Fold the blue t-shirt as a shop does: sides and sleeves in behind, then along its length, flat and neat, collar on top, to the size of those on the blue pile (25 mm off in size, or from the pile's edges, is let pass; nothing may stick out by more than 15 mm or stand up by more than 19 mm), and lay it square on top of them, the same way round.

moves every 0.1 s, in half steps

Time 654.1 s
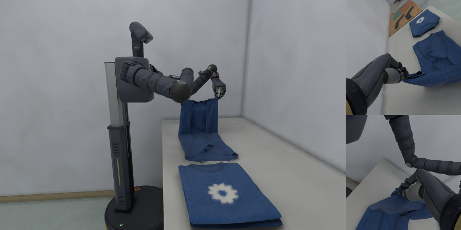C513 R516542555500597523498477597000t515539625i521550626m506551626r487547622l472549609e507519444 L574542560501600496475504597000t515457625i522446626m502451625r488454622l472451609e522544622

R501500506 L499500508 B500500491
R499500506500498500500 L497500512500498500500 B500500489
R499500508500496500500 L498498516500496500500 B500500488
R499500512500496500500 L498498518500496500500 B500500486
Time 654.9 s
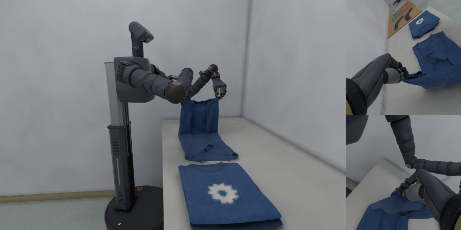C513 R516542554500597524500476597000t515539625i521550626m506551626r487547622l472549609e502519443 L574542557501600496476504597000t515457625i522446626m502451625r488454622l472451609e525545621

R499500520500492500500 L496500537500494502500e491508518 B500500479
R500500520500492500500 L497498537500492502500 B500500478
R499500523500492500500 L498500539502492500500 B500500478
R497500525500492500500 L497500542502492500500 B500500477
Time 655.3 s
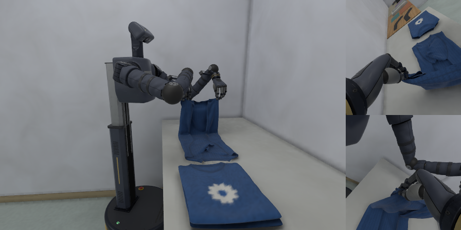C513 R516542553500597524501476597000t515539625i521550626m506551626r487547622l472549609e498520444 L574542556501600497477503597000t515457625i522446626m502451625r488454622l472451609e527547619

R498500527500492500500 L496500544500490500500 B500500476
R499500527500492500500 L497500544500490500500 B500500475
R499500527500490500500 L496500547500492500500 B500500476
R498500528500490500500 L497498547500492500500 B500500476
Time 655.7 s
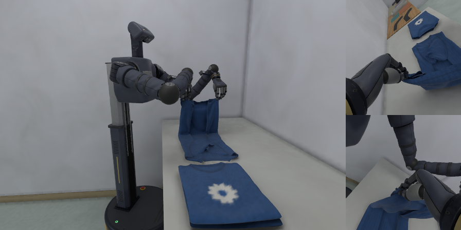C513 R516542553500597523501477597000t515539625i521550626m506551626r487547622l472549609e495520445 L574542555501600497478504597000t515457625i522446626m502451625r488454622l472451609e529548620

R498500528500490500500 L497500549500490500500 B500500476
R499498528502490499500 L497500547500490500500 B500500476
R499498528502492499500 L497500546501490502500 B500500477
R497500527500492500500 L498498546501490502500 B500500477
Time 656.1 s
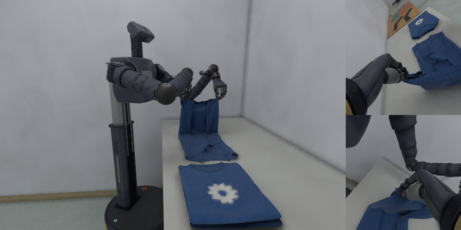C513 R516542553501597524501476597000t515539625i521550626m506551626r487547622l472549609e491521446 L574542555501600496477504597000t515457625i522446626m502451625r488454622l472451609e531549620

R498500527500490500500 L497500546500490500500e483506526 B500500478
R498498527500490500500 L497500545500492500500 B500500479
R499500527500492500500 L497500543500492500500 B500500480
R500500524500492500500 L498500543500492500500 B500500481
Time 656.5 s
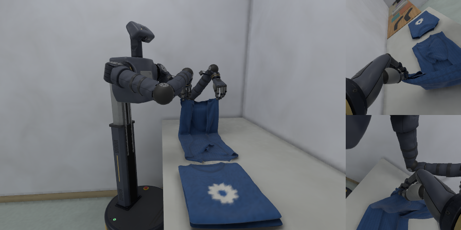C513 R516542553500597524501476597000t515539625i521550626m506551626r487547622l472549609e488521448 L574542556501600496477504597000t515457625i522446626m502451625r488454622l472451609e531550620

R500500522500492500500e516492519 L497500539500492500500 B500500482
R499500521500492500500e514494520 L498498537500492500500 B500500484
R499500521500494500500 L498500535501494502500 B500500485
R499498519500494500500 L497500533503494501500 B500500487
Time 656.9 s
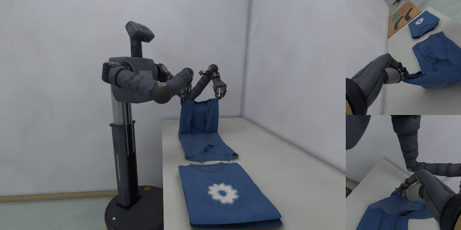C513 R516542554500597524500476597000t515539625i521550626m506551626r487547622l472549609e486520450 L574542557501600496476504597000t515457625i522446626m502451625r488454622l472451609e532550621

R498500517500494500500 L497500529502494499500 B500500489
R499500514500494500500 L498498526500494500500 B500500491
R499500514 L498500522500496500500 B500500492
R500498512502496499500 L499500519500496500500 B500500494
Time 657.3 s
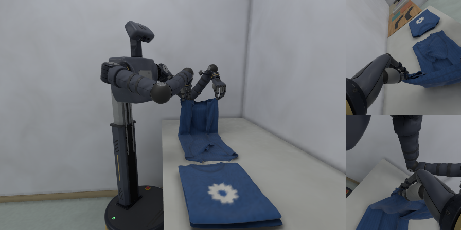C513 R516542555500597523499477597000t515539625i521550626m506551626r487547622l472549609e485520451 L574542559501600497475503597000t515457625i522446626m502451625r488454622l472451609e531550622

R499498510 L499500514 B500500496
R500500507500498500500 L498498513500498500500
R499500505 L497500511500498500500
R499500503500498500500 L498500508500498500500
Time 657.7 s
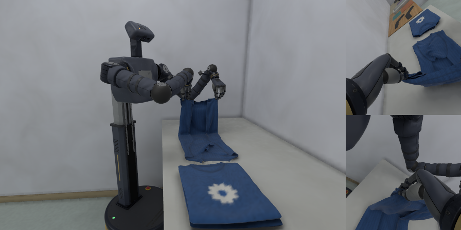C513 R516542556500597524498476597000t515539625i521550626m506551626r487547622l472549609e486521452 L574542561501600497474504596000t515457625i522446626m502451625r488454622l472451609e531550624

R499500503 L500500504
hold
L500500500
hold
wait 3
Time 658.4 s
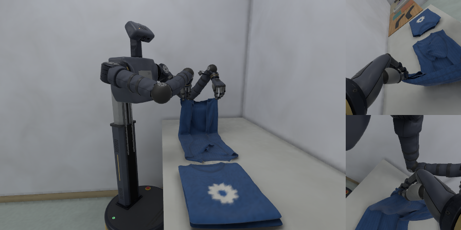C513 R516542556500597524497476597000t515539625i521550626m506551626r487547622l472549609e486521453 L574542561501600497474503596000t515457625i522446626m502451625r488454622l472451609e530550624

R501500481 L501500481e508490505
R502500464 L501500462e516480504
R503500450 L502500452e521484488
R503502445 L503500445503500501500
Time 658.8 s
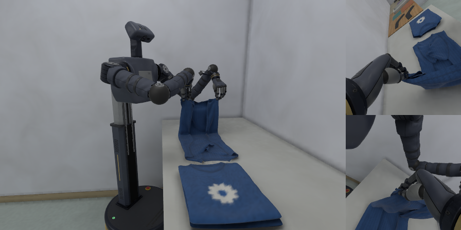C513 R516542550500597524497476597000t515539625i521550626m506551626r487547622l472549609e483521448 L574542555501600497474503596000t515457625i522446626m502451625r488454622l472451609e533548624

R503502442503500501500 L504500440
R503502438 L503502438
R503504433 L504504435500498500500
R504504432 L503504431
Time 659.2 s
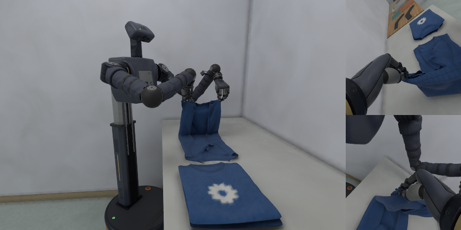C513 R517542536500597525497475597000t515539625i521550626m506551626r487547622l472549609e475523440 L575542542500600499473501596000t515457625i522446626m502451625r488454622l472451609e538547614

R503506431501500502500 L502504429502500499500
R504506428 L503508426503500501500
R505512425 L502514425505500501500
R505520425500500500500e458504469 L502520425505500501500
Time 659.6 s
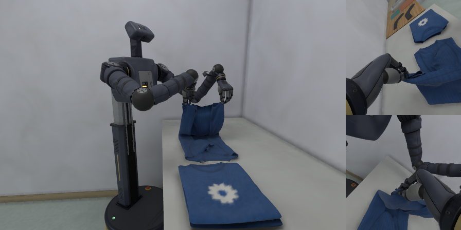C513 R518544521499597526497474597000t515539625i521550626m506551626r487547622l472549609e467525433 L576544526499600501473498596000t515457625i522446626m502451625r488454622l472451609e542546601

R505534425e458506472 L504532424505500501500
R505544425 L503542422505500501500
R506554427 L502552425505500501500
R505558430 L502558429504500500500
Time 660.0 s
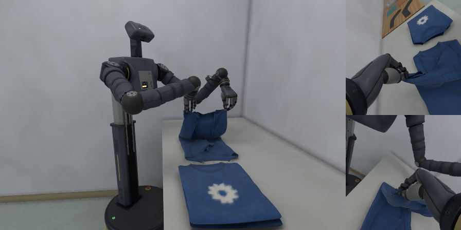C513 R519553505499597526497474597000t515539625i521550626m506551626r487547622l472549609e458528428 L576553509498600506473493596000t515457625i522446626m502451625r488454622l472451609e543546588

R504558435 L502560436504500500500
R503558442 L502560441505500501500
R503558450 L504558447505500501500
R503560454 L502558452507500500500
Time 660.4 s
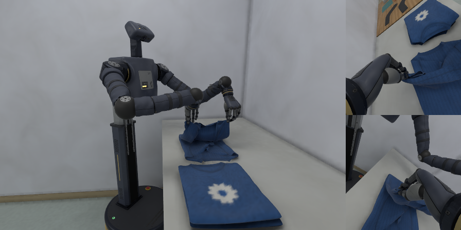C513 R520566492499597526497474596000t515539625i521550626m506551626r487547622l472549609e452532427 L577566496496599511474488596000t515457625i522446627m502451625r488454622l472451609e541548578

R503558459e486512499 L502558457507500500500
R502558464e488510500 L503558461505500501500
R501556467 L503558466504500500500
R502556471 L502556471504500500500
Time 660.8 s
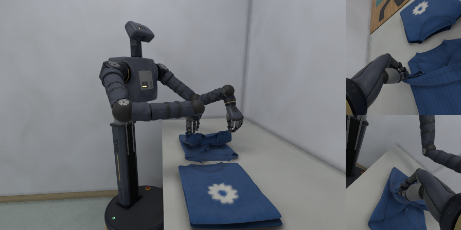C513 R520577484499597526497474596000t515539625i521550626m506551626r487547622l472549609e449536428 L577577489495599516474484595000t515457625i522446627m502451625r488454622l472451609e539548570

R502554476 L501552474503500501500
R501550478 L501550478503498501500
R502544483 L502544483503500501500
R502538487 L501538486503500501500
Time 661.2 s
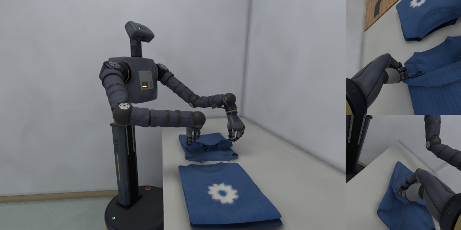C513 R521590479499597526497474597000t515539625i521550626m506551626r487547622l472549609e449539430 L578590483494598519474480594000t515457625i522446627m502451625r488454622l472451609e536548565

R500522493 L499522491
hold
hold
R498500501
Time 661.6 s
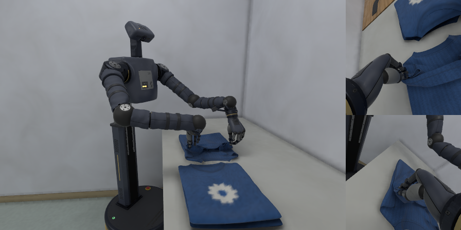C513 R521593478499597526497474597000t515539625i521550626m506551626r487547622l472549609e449540430 L578593482494598520474479594000t515457625i522446627m502451625r488454622l472451609e536548563

hold
hold
hold
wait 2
R501504497 L501504497502500499500
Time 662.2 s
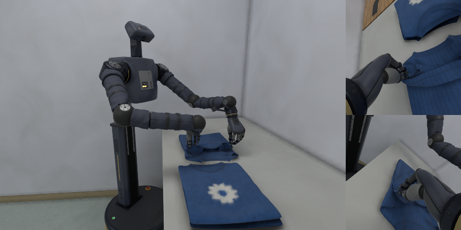C513 R520593478499597526497474597000t515539625i521550626m506551626r487547622l472549609e449540430 L578593482494598520474479594000t515457625i522446627m502451625r488454622l472451609e536548563

R500508493 L502510492
R499512491503500501500 L501514486503500501500
R499516491 L501516486
R499518491502500499500 L499516487
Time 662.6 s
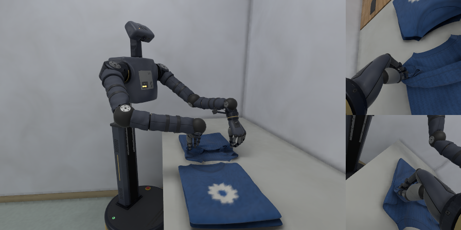C513 R520595476499596527497473596000t515539625i521550626m506551626r487547622l472549609e449541431 L578596480494598521474478594000t515457625i522446627m502451625r488454622l472451609e535547560

R499518491502500499500 L499518487503500501500
R499518491503500501500 L501516486
R499516491503500501500 L500516484
R499514491 L500514488
